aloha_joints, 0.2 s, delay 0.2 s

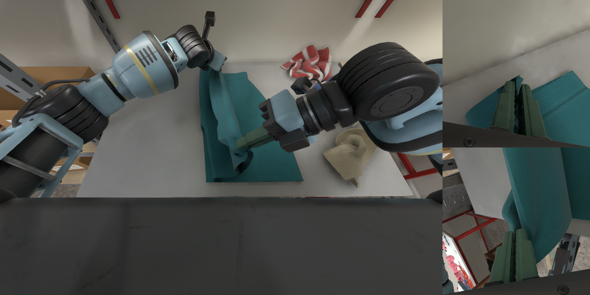R joints 95 46 -54 137 93 -69 -96, 355 -48 916, -4 71 -70, 1 -70 -72, 3. L joints 106 14 -74 70 38 -51 -155, 761 15 846, 75 -30 -60, -51 -82 -24, 6. Torso joints 310. Base. Head 0 63. Camera 207 0 1190, 46 0 -89, 0 -100 0
[1.855, 0.244, -1.295, 1.221, 0.660, -0.883, -2.706, 0.06, 1.651, 0.800, -0.945, 2.400, 1.622, -1.198, -1.682, 0.03, 0.310, 0.000, 0.000, 0.000, 0.002, 1.098]

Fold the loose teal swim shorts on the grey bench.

[1.864, 0.176, -1.318, 1.137, 0.683, -0.889, -2.747, 0.06, 1.551, 0.923, -0.932, 2.393, 1.674, -1.180, -1.846, 0.00, 0.310, 0.000, 0.000, 0.000, 0.002, 1.097]
